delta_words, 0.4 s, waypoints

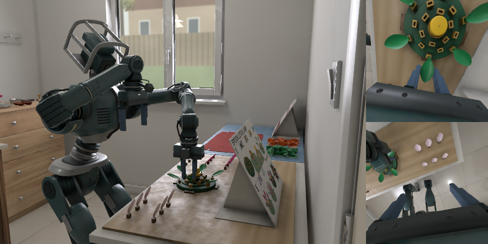R -173 201 1111, 0 100 0, -48 0 -88, 110. L 21 413 1178, 0 100 0, 94 0 -33, 31. Base. Camera 496, 0 17 99, 100 0 0

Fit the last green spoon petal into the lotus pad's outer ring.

L left 1 down 5 tipaway 0 close 5 B500500500
